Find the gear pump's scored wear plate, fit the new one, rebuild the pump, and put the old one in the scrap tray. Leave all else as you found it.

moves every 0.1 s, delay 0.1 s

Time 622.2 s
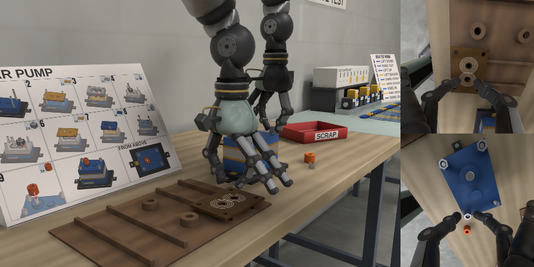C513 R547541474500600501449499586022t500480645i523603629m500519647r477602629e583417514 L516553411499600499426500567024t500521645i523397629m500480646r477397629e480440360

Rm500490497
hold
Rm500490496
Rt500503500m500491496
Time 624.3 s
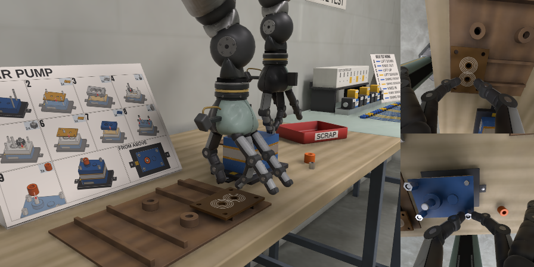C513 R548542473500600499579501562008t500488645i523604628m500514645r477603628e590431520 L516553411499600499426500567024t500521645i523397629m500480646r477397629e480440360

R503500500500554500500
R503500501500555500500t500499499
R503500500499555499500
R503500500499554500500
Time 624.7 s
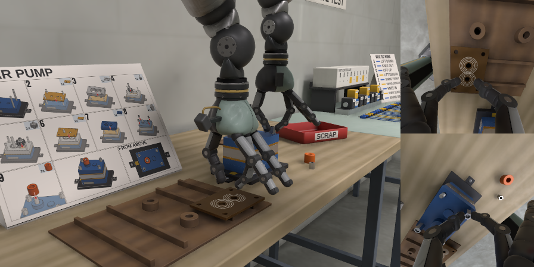C513 R548542473499600499598500482009t500485645i523604628m500512645r477603628e593437522 L516553411499600499426500567024t500521645i523397629m500480646r477397629e480440360

R502500501500554500500t500503498
R501499501500555500500t500506498e500504499
R501499501500555500500t500509497e498498499
R502499501500554500500e500500500
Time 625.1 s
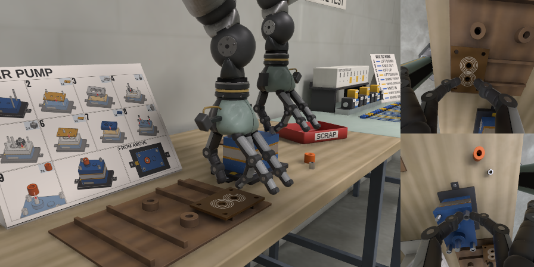C513 R547542473499600499561500421009t500484645i523604628m500511644r477603628e594440522 L516553411499600499426500567024t500521645i523397629m500480646r477397629e480440360

R503500501499554500500e500499500
R503500501499555500500
R503500501500556500500e499501499
R503500500500555499500e497499498
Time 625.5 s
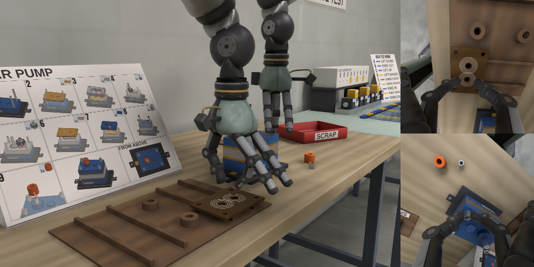C513 R547542473499600499472499404008t500487645i523604628m500513645r477603628e594440522 L515553411499600499426500567024t500521645i523397629m500480646r477397629e480440360

R503500500499554499500e499500499
R503500499499555500500e499497500
R503500499500555500500
R502500499500552500500e498499499
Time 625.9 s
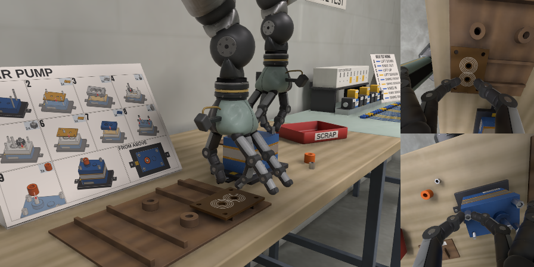C513 R547542474499600500410499456009t500487644i523604628m500514645r477603628e594440522 L516553411499600499426500567024t500521645i523397629m500480646r477397629e480440360

R503500499500539500500
R503500499500524500500e499500499
R503500500500511500500
Rt500499501
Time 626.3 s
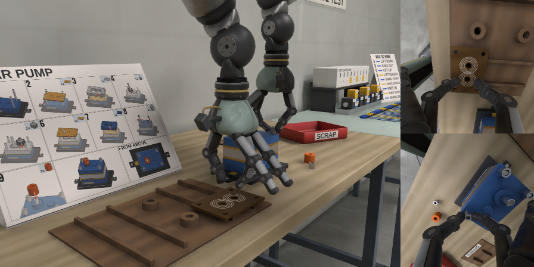C513 R547542474499600501400499506009t500487644i523604628m500514645r477603628e594440522 L515553411499600499426500567024t500521645i523397629m500480646r477397629e480440360

hold
R503500500500500500500t500499502
R503500500
Rt500501500
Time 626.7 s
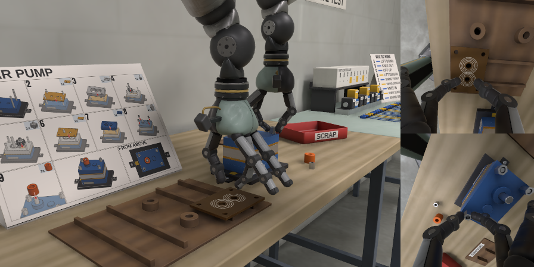C513 R547542474499600501400499508010t500486646i523604628m500513645r477603628e593440522 L515553411499600499426500567024t500521645i523397629m500480646r477397629e480440360

Rm500493497
Rt500501499m500498499
Rt500499500m500501500
hold
R503500500499498500500t500498500
R502500500500493500500t500498500m500500499
R501500500500486500500t500496500m500502500
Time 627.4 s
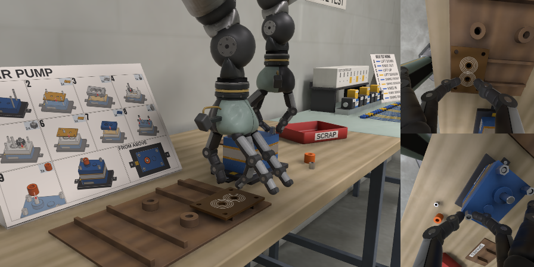C513 R548542474499600500400499505014t500485646i523604628m500516645r477603628e594440522 L516553411499600499426500567024t500521645i523397629m500480646r477397629e480440360

R501499500500469500500t500496500m500503500
R501499500500453500500e494487498
R501499500500445500500m500501500
R501499500500445501500t500497500i500499501m500501501
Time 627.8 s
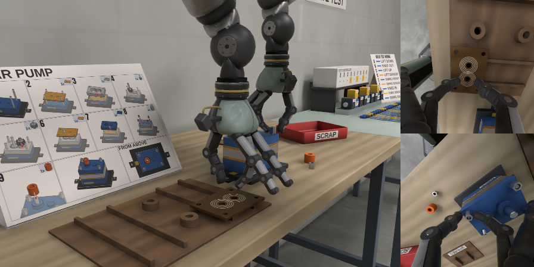C513 R547542474499600500412500453020t500481646i523604628m500519645r477603628e592435521 L516553411499600499426500567024t500521645i523397629m500480646r477397629e480440360

R501499500500445501500t500498499r500499501e494486497
R501499500501445500500m500500501
R501499500501445500500
R501499500500444500500e493486495
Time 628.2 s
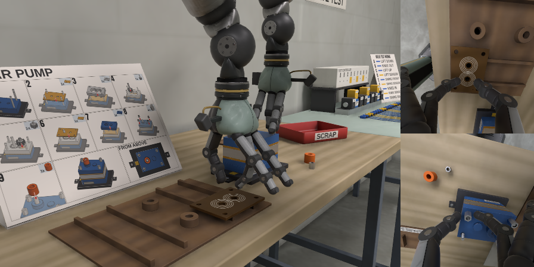C513 R547542473499600500467500406023t500479645i523603629m500520646r477603629e589430520 L516553411499600499426500567024t500521645i523397629m500480646r477397629e480440360

R501499500500444500500
R500499500500443500500e492483494
R500499500500445500500e494489495
R500499500500445501500e498497498
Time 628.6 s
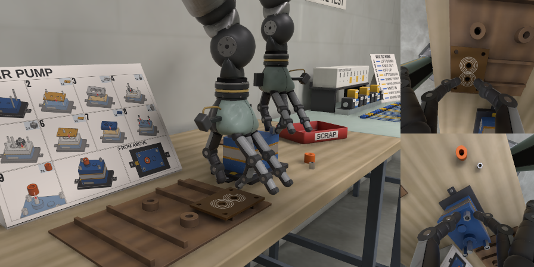C513 R547542473500600499559500419023t500479645i523603629m500519646r477603629e586423517 L516553411499600499426500567024t500521645i523397629m500480646r477397629e480440360

R501500499500444501500e499500499
R502500499500444500500e499498500
R502499499500444500500e498499498
R501499500501444500500e499499500
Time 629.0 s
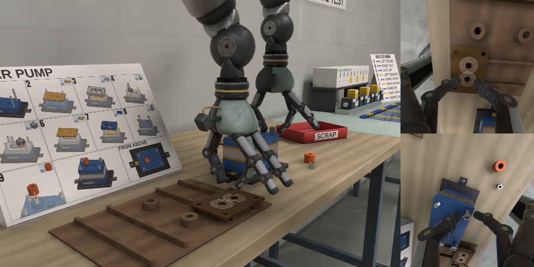C513 R548542473500600499600500490023t500479645i523603629m500519646r477603629e585422517 L516553411499600499426500567024t500521645i523397629m500480646r477397629e480440360

R502499499501444501500e501504501
R501499499500444501500
R503500500500445500500e500501500
R502498500500445500500e500500500
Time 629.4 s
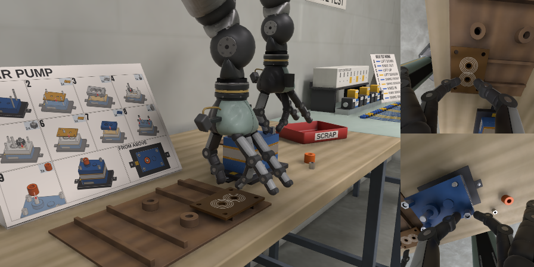C513 R548542473500600500573500569023t500479645i523603629m500519646r477603629e585422516 L516553411499600499426500567024t500521645i523397629m500480646r477397629e480440360

R503500500500444500500e501503501
R502500500500445501500
R502500500500444500500
R502499500501448500500
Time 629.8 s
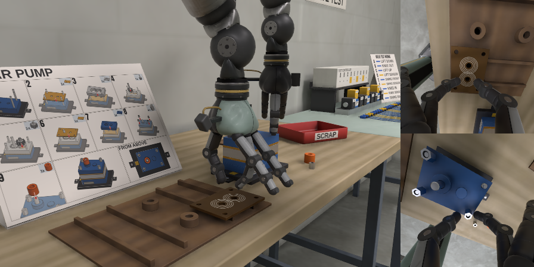C513 R548542473500600500495500600023t500479645i523603629m500519646r477603629e584420515 L516553411499600499426500567024t500521645i523397629m500480646r477397629e480440360

R502499500500463501500
R502499500500479500500
R502499501500491500500
hold
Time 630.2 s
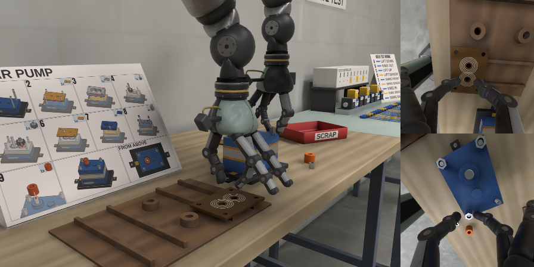C513 R548542474500600500449500586023t500479645i523603629m500519646r477603629e582417513 L516553411499600499426500567024t500521645i523397629m500480646r477397629e480440360

hold
hold
Rt500508500i500501499m500491497r500501499
Rm500490497
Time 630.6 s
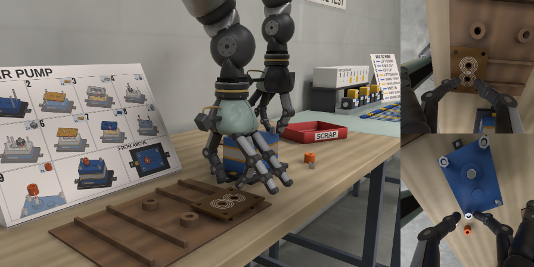C513 R548542474500600500449500586020t500480645i523603629m500518646r477603629e583417514 L516553411499600499426500567024t500521645i523397629m500480646r477397629e480440360

Rm500490497
Rm500491496
Rm500491497
Rt500502500m500491497
Rt500503499
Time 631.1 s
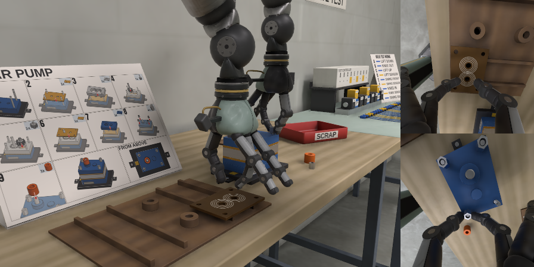C513 R548542474500600500449500586009t500487645i523604628m500514645r477603628e583417514 L516553411499600499426500567024t500521645i523397629m500480646r477397629e480440360

Rt500504499
Rt500504498
Rt500504498
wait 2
R501498499500509500500
R500497499500520500500
R500498499500535500500
R500498499500548500500
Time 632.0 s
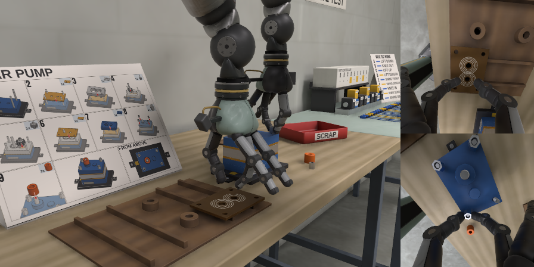C513 R548542474500600500469500595009t500487645i523604628m500514645r477603628e584419515 L516553411499600499426500567024t500521645i523397629m500480646r477397629e480440360

R500499499500553500500
R499499500500556500500
R499499500500556500500
R500499500500555501500
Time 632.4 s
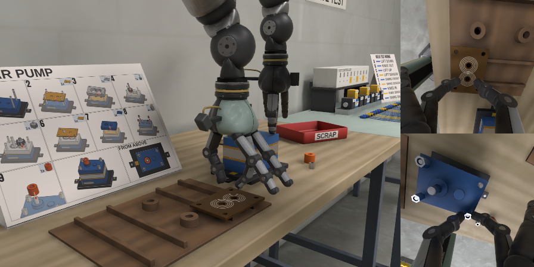C513 R548542473501600500547500588009t500487645i523604628m500514645r477603628e587427518 L516553411499600499426500567024t500521645i523397629m500480646r477397629e480440360

R500498500500555501500
R500498501500555500500
R500499501500555500500
R501499501500555500500e505512502
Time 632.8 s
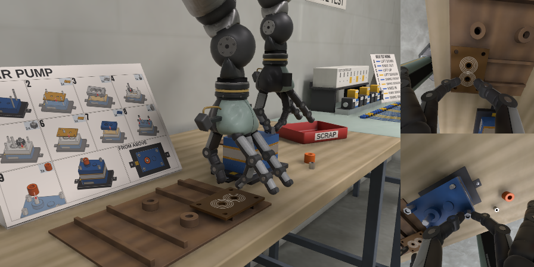C513 R548542473500600499597500524009t500487645i523604628m500514645r477603628e591434521 L516553411499600499426500567024t500521645i523397629m500480646r477397629e480440360

R501498501500555500500
R501498501500555500500
R502499501500555500500
R502500500500555500500e504511501
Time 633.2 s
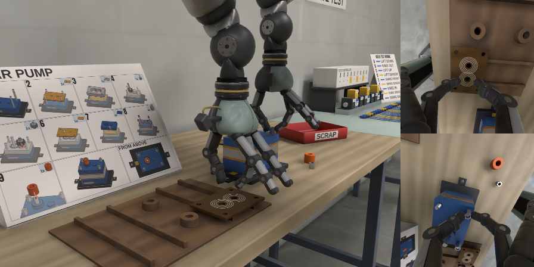C513 R547542473499600499583500444009t500487645i523604628m500514645r477603628e593439522 L516553411499600499426500567024t500521645i523397629m500480646r477397629e480440360

R502499500500554500500e500501500
R503499500500554500500e500500500
R502499500500555500500e499497500
R502499500500556500500e499498500
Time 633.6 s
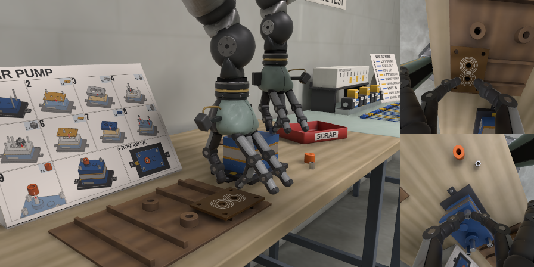C513 R547542473499600500514500401009t500487645i523604628m500513645r477603628e593440522 L515553411499600499426500567024t500521645i523397629m500480646r477397629e480440360

R502499500500555500500e500501500
R502499500499554500500e500499500
R503499500499555500500e501502500
R503499500500556500500e499497500
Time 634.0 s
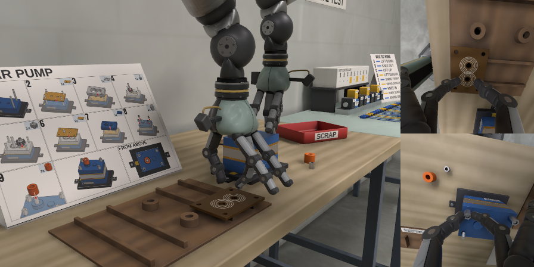C513 R547542474499600500436500423009t500487645i523604628m500513645r477603628e594440522 L516553411499600499426500567024t500521645i523397629m500480646r477397629e480440360

R503500499500555500500
R502500499500552500500e500501500
R502500499500539500500e497495499
R502499499500523500500
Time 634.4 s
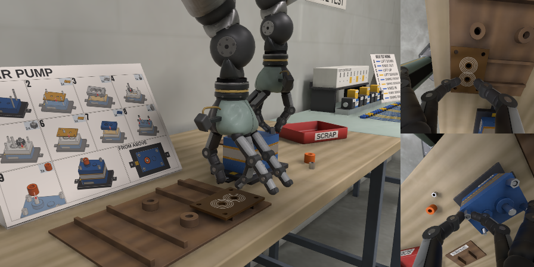C513 R547542474500600501400500492009t500487645i523604628m500513645r477603628e593439521 L516553411499600499426500567024t500521645i523397629m500480646r477397629e480440360

R501499499500512500500
hold
hold
Rt500501500m500494497
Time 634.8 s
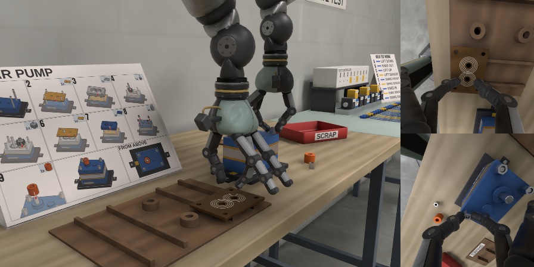C513 R547542474500600501400500508009t500487645i523604628m500513645r477603628e593439521 L516553411499600499426500567024t500521645i523397629m500480646r477397629e480440360

R502499499500499501500t500501500m500498499
Rt500499500m500501500
R502499500500498500500
R501500500500494500500t500499500
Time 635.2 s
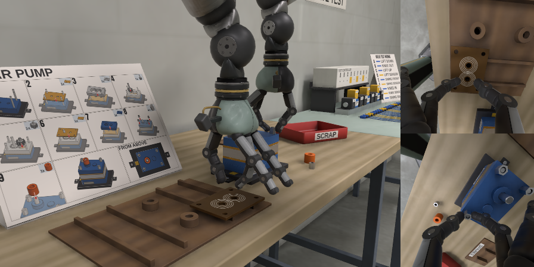C513 R547542474499600501400499506012t500486645i523604628m500515645r477603628e593439522 L516553411499600499426500567024t500521645i523397629m500480646r477397629e480440360

R501500500500487500500t500499500m500501500e497494499
R501499501500470500500t500497500m500503500
R502498501500453500500
R502499500500446500500t500495500e494485498
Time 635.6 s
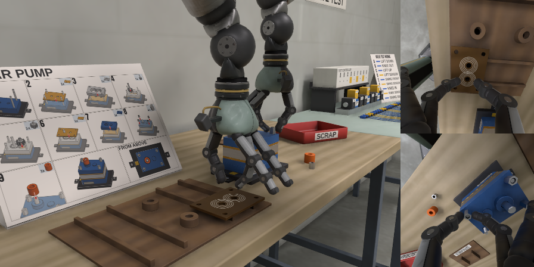C513 R547542474499600500407500462016t500484645i523604628m500517645r477603628e592436521 L516553411499600499426500567024t500521645i523397629m500480646r477397629e480440360

R501499501500445500500i500499501m500501501
R501499500500443500500r500499501
R501499500500444500500e494487496
R500500500500444500500m500500501
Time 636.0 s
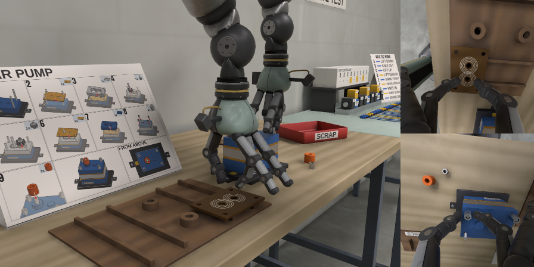C513 R547542473499600500467500406021t500480645i523603629m500518646r477603629e589429520 L516553411499600499426500567024t500521645i523397629m500480646r477397629e480440360

R500500500500444500500e491484493
R500499500500443501500
R501498500500444501500
R501499501500444500500e496495496
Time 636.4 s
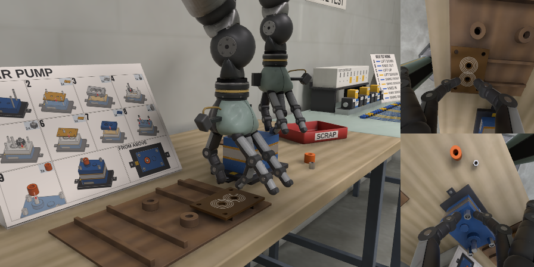C513 R547542473499600499549500413021t500480645i523603629m500519647r477603629e586423517 L516553411499600499426500567024t500521645i523397629m500480646r477397629e480440360

R501500500500444500500
R501500500500444500500m500501500e498501498
R501499499500445500500e500504500
R501499499500445501500e501503501
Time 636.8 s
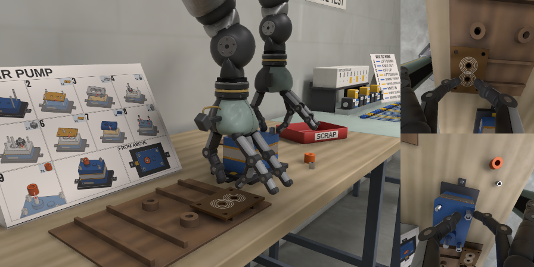C513 R547542473500600499595500469021t500480645i523603629m500519647r477603629e585422517 L516553411499600499426500567024t500521645i523397629m500480646r477397629e480440360

R501499499500443501500e499499499
R502500499500443500500e498501498
R502500499501444500500e497500497
R502499499500444501500e500500500
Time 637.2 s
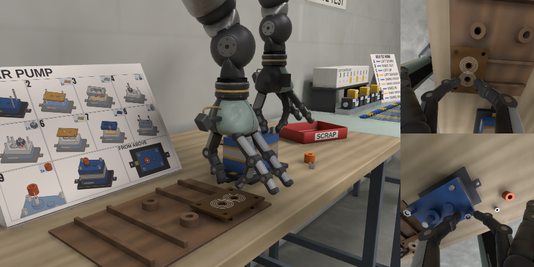C513 R547542473500600500580500561022t500480645i523603629m500519647r477603629e585422516 L516553411499600499426500567024t500521645i523397629m500480646r477397629e480440360

R502499499500445500500e500503500
R502500500500445500500e499501499
R502500500500444500500e499501499
R502498500500444500500e500500500
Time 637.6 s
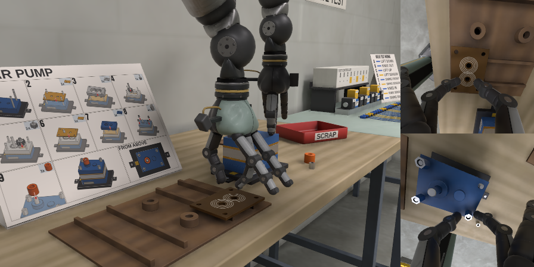C513 R548542473501600500507500600022t500480645i523603629m500519647r477603629e584422516 L516553411499600499426500567024t500521645i523397629m500480646r477397629e480440360

R502499500500447501500
R502499500500462501500
R501499499500479500500
R501500499500491500500
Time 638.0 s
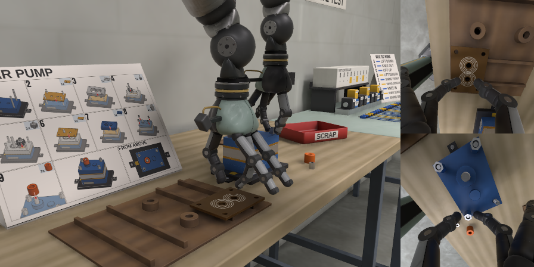C513 R547542473500600500451500587022t500480645i523603629m500519647r477603629e583420515 L516553411499600499426500567024t500521645i523397629m500480646r477397629e480440360

R501499500
R501499501500500500500
hold
Rt500507500i500501499m500495500r500501499
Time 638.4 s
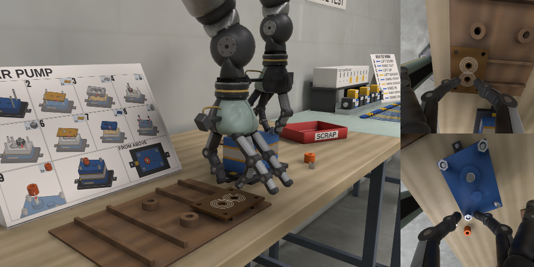C513 R547542474500600500449500586022t500480645i523603629m500519647r477603629e583420515 L516553411499600499426500567024t500521645i523397629m500480646r477397629e480440360

Rm500490497
Rm500490497
R502499500m500490497
Rt500502500m500490496
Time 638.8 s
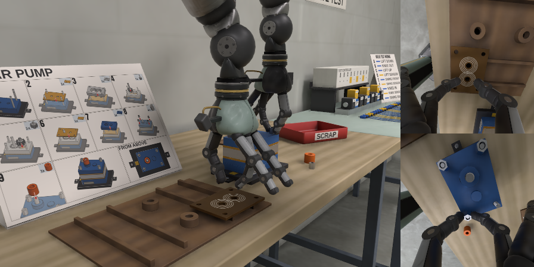C513 R547542474500600500449500586010t500485645i523604628m500513646r477603628e583420515 L515553411499600499426500567024t500521645i523397629m500480646r477397629e480440360

Rt500503499
Rt500505499
Rt500506498
Rt500507497
R502499499t500507497
Rt500507497
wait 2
R503498500500509500500
R503498501500520500500
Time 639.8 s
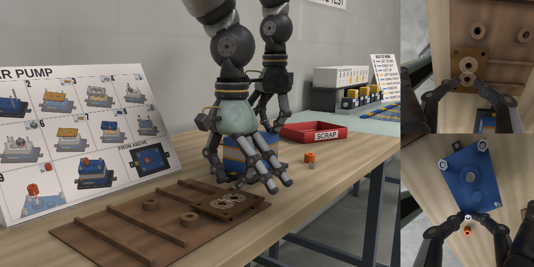C513 R547542474500600500451500587008t500487645i523604628m500514646r477603628e584420515 L516553411499600499426500567024t500521645i523397629m500480646r477397629e480440360

R503498501500535500500
R502498501500549500500
R502499501500555500500
R503499501500557500500
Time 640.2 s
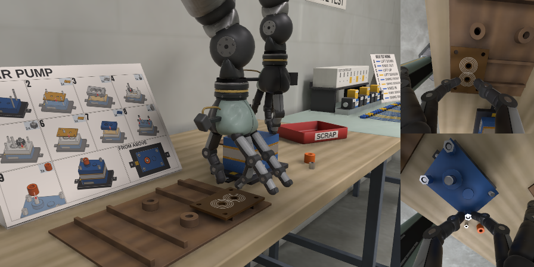C513 R547542473500600500507500600009t500487645i523604628m500514646r477603628e587426518 L515553411499600499426500567024t500521645i523397629m500480646r477397629e480440360

R503499501500557500500e508514506
R503499501500556500500
R503498501500556500500
R503498501500556500500t500501500
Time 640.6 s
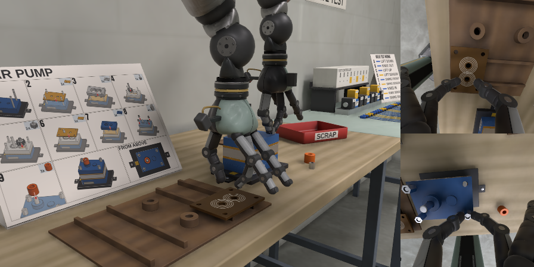C513 R548542473500600500581500559008t500487645i523604628m500513646r477603628e590432521 L515553411499600499426500567024t500521645i523397629m500480646r477397629e480440360

R502498501500556500500e505511503
R501498501500556500500
R501498500500557500500t500505498
R501499501500556500500t500507497
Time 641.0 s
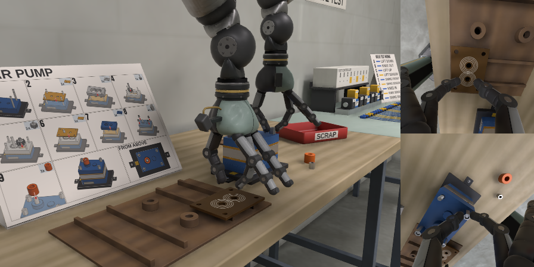C513 R548542473500600499597500477009t500485646i523604628m500512645r477603628e593438522 L516553411499600499426500567024t500521645i523397629m500480646r477397629e480440360

R501499501500556500500t500509496e502505500
R501499501500557500500e500499500
R502499501500555500500e500503499
R502499500500557500500e499498500
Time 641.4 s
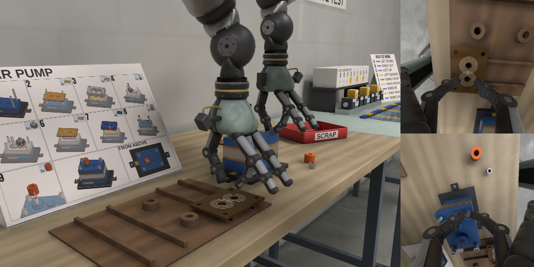C513 R547542473500600499556500417009t500487645i523604628m500513646r477603628e594439522 L515553411499600499426500567024t500521645i523397629m500480646r477397629e480440360

R502499500500556500500
R502498500500556500500e499497500
R502498501500556500500t500500501
R502499501500555500500e499500499
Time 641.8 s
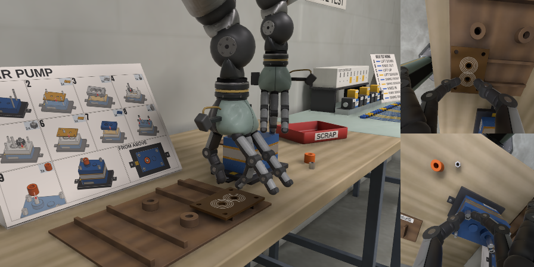C513 R547542473499600500464500407009t500487645i523604628m500514646r477603628e594440522 L516553411499600499426500567024t500521645i523397629m500480646r477397629e480440360

R502499501500557500500e499497500
R502499500500557500500e500500500
R503500501500557500500t500501499e499497500
R503500501500554500500t500502498
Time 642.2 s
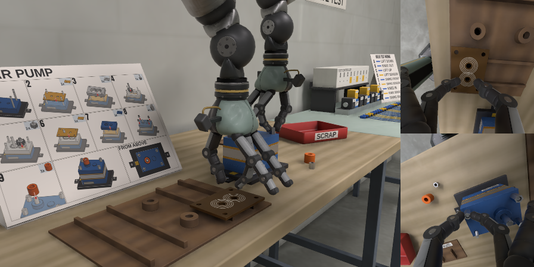C513 R547542474499600500406499467009t500486646i523604628m500513645r477603628e593439522 L515553411499600499426500567024t500521645i523397629m500480646r477397629e480440360

R503499501500540500500t500503496
R503500501500525500500t500505496
R504500501500512500500t500506496
hold
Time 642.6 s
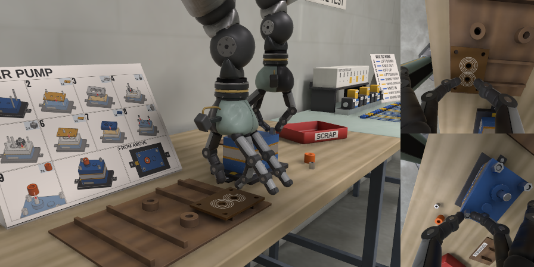C513 R547542474499600500402499519009t500486644i523604628m500513645r477603628e594442522 L515553411499600499426500567024t500521645i523397629m500480646r477397629e480440360

hold
R503499501
Rt500501501m500493497
Rt500500501m500497499
Rt500500499m500501500
Rt500500499
Rt500499499
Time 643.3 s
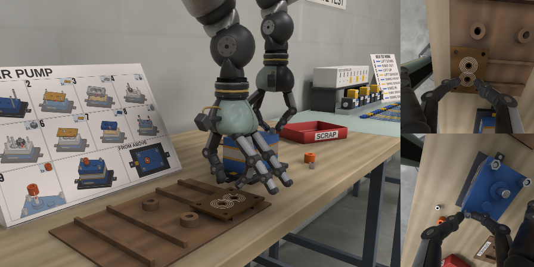C513 R547542474499600500402499521012t500486644i523604628m500515646r477603628e595442522 L516553411499600499426500567024t500521645i523397629m500480646r477397629e480440360

Rt500498500m500500499
Rt500497500m500502499
Rt500497500
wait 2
Rt500498501m500501501
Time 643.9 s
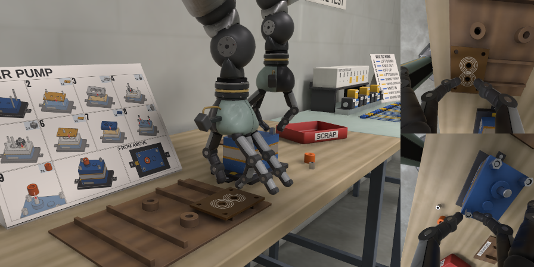C513 R548542474500600500402500520020t500481644i523604628m500519646r477603628e595442522 L516553411499600499426500567024t500521645i523397629m500480646r477397629e480440360

Rt500497501i500499501
Rm500501501r500499501
Rm500501501
R501498499t500498501
R501491500e498493500
R502484500e496481501
R503480500500498500500e495474501
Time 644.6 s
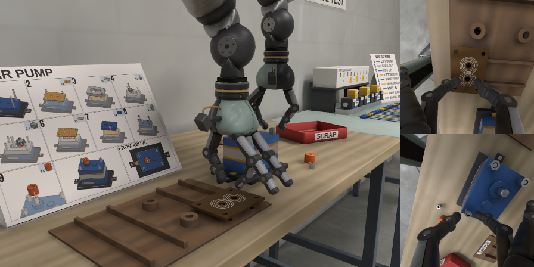C513 R548538474500600501402499520023t500479645i523603629m500520647r477603629e594438522 L516553411499600499426500567024t500521645i523397629m500480646r477397629e480440360

R504479499500495500500
R505483499500489500500
R508490500500482500500
R510495500500475500500
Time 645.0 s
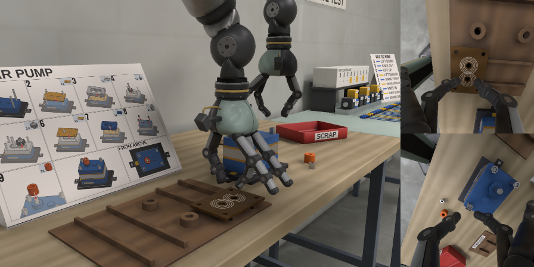C513 R549531474499600501400499503024t500479645i523603629m500520647r477603629e594431524 L516553411499600499426500567024t500521645i523397629m500480646r477397629e480440360

R512498500500471500500
R514500500500464500500e504492503
R516500500500459500500e504490503
R517499500500456500500e504489503
